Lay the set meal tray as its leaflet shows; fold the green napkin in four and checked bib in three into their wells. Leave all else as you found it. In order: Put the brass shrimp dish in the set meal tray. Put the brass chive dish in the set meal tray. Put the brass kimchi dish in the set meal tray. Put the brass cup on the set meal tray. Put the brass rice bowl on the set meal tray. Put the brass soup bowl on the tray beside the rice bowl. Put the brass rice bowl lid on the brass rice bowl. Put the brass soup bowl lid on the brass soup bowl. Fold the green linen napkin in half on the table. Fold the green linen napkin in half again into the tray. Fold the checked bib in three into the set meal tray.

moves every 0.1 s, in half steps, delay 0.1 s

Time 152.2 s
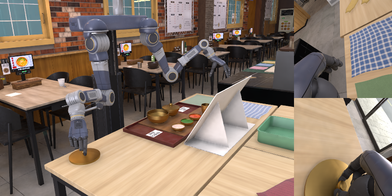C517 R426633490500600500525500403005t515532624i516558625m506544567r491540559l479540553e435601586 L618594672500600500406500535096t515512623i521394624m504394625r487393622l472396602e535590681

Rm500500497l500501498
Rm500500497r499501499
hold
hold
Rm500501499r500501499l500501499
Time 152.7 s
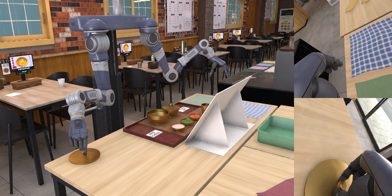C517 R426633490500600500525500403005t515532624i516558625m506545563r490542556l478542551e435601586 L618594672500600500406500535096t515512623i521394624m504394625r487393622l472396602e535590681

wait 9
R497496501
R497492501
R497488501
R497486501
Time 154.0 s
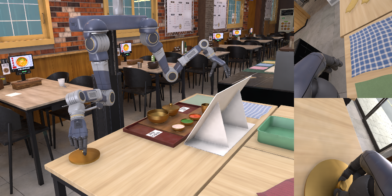C517 R426632490500600500525500403005t516532624i516558625m506545562r490542556l478542551e436601586 L618594672500600500406500535096t515512623i521394624m504394625r487393622l472396602e535590681

R500484500
R500482500t501510497r500501500
Rt501512496i502489496
Rt501514495i502487495
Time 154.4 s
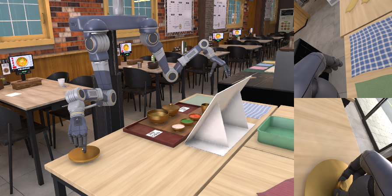C517 R426629490500600500525500403005t516532624i516559625m506545562r490543556l478542551e438601584 L618594672500600500406500535096t515512623i521394624m504394625r487393622l472396602e535590681

Rt501516495i503485494
R499498502t501517494i503483493
Rt501519493i503481492
R499496502
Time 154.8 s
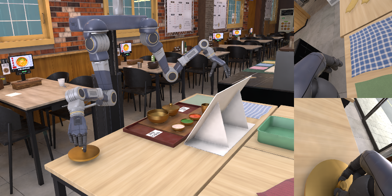C517 R426629490500600500525500403004t515533624i516558625m506545562r490543556l478542551e438601584 L618594672500600500406500535096t515512623i521394624m504394625r487393622l472396602e535590681

R499486502
R503474503t502519494
R513462506500498500500
R521456512500496500500
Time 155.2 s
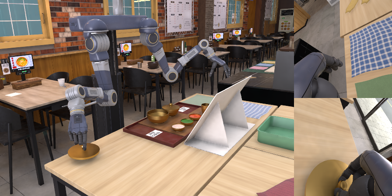C517 R427625491500600500525500403003t515533624i516558625m506545562r490543556l478542551e439601583 L618594672500600500406500535096t515512623i521394624m504394625r487393622l472396602e535590681

R536464518500492500500
R550478525500488500500
R557486529500486500500
R557488530500486500500
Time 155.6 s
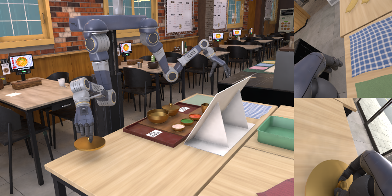C517 R436619495500600500531500405003t515533624i516558625m506545562r490543556l478542551e433601588 L618594672500600500406500535096t515512623i521394624m504394625r487393622l472396602e535590681

R557488530500486500500
R559488529501486498500
R559488529501486498500
R557490533500484500500
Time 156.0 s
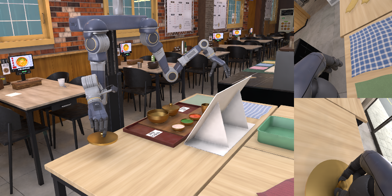C517 R449616502500600500541500409003t515534624i516558625m506545562r490543556l478542551e424600591 L618594672500600500406500535096t515512623i521394624m504394625r487393622l472396602e535590681

R556492537500484500500e461494504
R552490539501484498500e462494502
R546492543501484498500e465494504
R542494548500484500500
